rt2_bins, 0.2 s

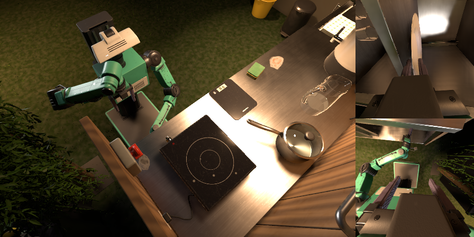R 310 -114 460, 0 0 -100, 0 -100 0, 80. L 573 -74 26, 95 -25 -18, 17 -5 98, 18. Camera 842 -237 1282, -34 29 -89, 62 78 1

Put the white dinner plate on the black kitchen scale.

0 128 128 128 128 128 128 0 132 128 127 128 128 128 198
